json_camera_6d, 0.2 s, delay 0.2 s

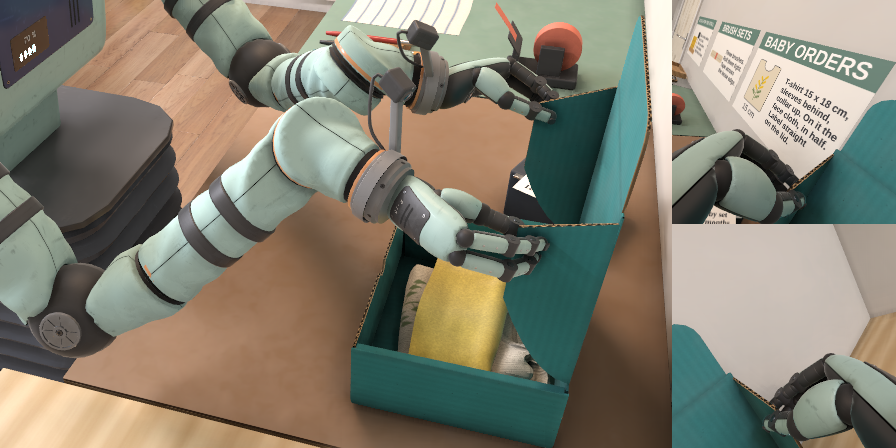R 158 14 617, 96 18 21, 5 63 -77, 1, tips 14 34 105, 18 48 106, 4 47 105. L 219 -115 775, 78 57 -26, -59 52 -63, 1, tips 14 -32 104, 18 -46 105, 3 -45 105. Base. Camera 642, 0 -78 -63
{"right": {"position": [0.158, 0.014, 0.617], "rotation": [0.270, -0.755, -0.597, 0.050, 0.630, -0.775], "gripper": 0.001, "thumb": [0.014, 0.034, 0.105], "index": [0.018, 0.048, 0.106], "middle": [0.004, 0.047, 0.105]}, "left": {"position": [0.219, -0.115, 0.775], "rotation": [0.217, -0.643, -0.734, -0.586, 0.516, -0.625], "gripper": 0.001, "thumb": [0.014, -0.032, 0.104], "index": [0.018, -0.046, 0.105], "middle": [0.003, -0.045, 0.105]}, "base": [0.000, 0.000, 0.000]}

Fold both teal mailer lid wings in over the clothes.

{"right": {"position": [0.155, 0.013, 0.623], "rotation": [0.275, -0.754, -0.596, 0.060, 0.633, -0.772], "gripper": 0.000, "thumb": [0.013, 0.042, 0.103], "index": [0.017, 0.041, 0.103], "middle": [0.004, 0.042, 0.104]}, "left": {"position": [0.213, -0.111, 0.775], "rotation": [0.211, -0.651, -0.729, -0.597, 0.505, -0.623], "gripper": 0.000, "thumb": [0.014, -0.039, 0.103], "index": [0.018, -0.041, 0.104], "middle": [0.004, -0.040, 0.104]}, "base": [0.000, 0.000, 0.000]}
